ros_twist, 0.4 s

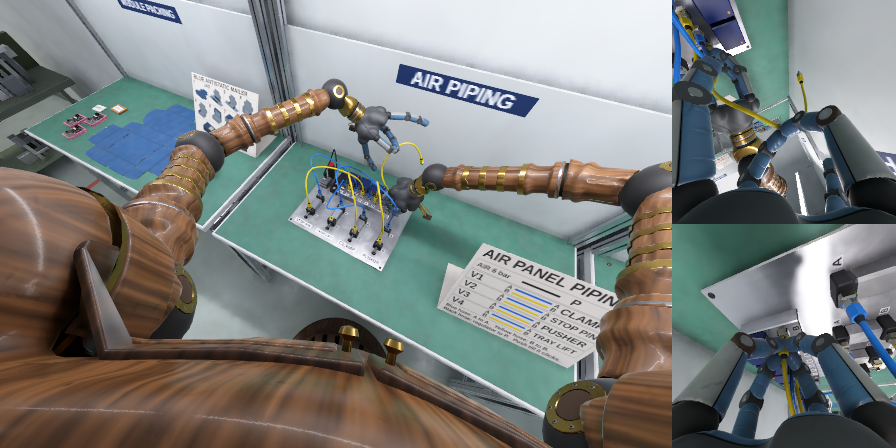R 700 -65 85, 23 32 -92, -18 94 29, 8, tips 0 -13 177, 14 0 177, 0 14 177, -15 0 177. L 785 -30 305, 7 -80 -59, 97 20 -16, 0, tips 0 8 163, 116 0 177, -1 -10 164, -115 0 177. Base. Camera 103 17 873, 49 13 -86, 25 -97 0

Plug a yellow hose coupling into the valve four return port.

right_twist: {linear: {x: 0.001, y: 0.000, z: -0.043}, angular: {x: 0.00, y: 0.00, z: 0.00}}
right_gripper: {position: 0.000}
right_thumb: {thumb_x: 0.000, thumb_y: 0.003, thumb_z: -0.003}
right_index: {index_x: -0.001, index_y: 0.009, index_z: 0.001}
right_middle: {middle_x: 0.014, middle_y: -0.004, middle_z: -0.005}
right_ring: {ring_x: 0.005, ring_y: -0.014, ring_z: -0.007}
left_twist: {linear: {x: -0.001, y: 0.000, z: 0.001}, angular: {x: 0.00, y: 0.00, z: 0.00}}
left_gripper: {position: 0.000}
left_thumb: {thumb_x: 0.000, thumb_y: 0.000, thumb_z: 0.000}
left_index: {index_x: 0.000, index_y: 0.000, index_z: 0.000}
left_middle: {middle_x: 0.000, middle_y: 0.000, middle_z: 0.000}
left_ring: {ring_x: 0.000, ring_y: 0.000, ring_z: 0.000}
cmd_vel: {linear: {x: 0.000, y: 0.000}, angular: {z: 0.000}}
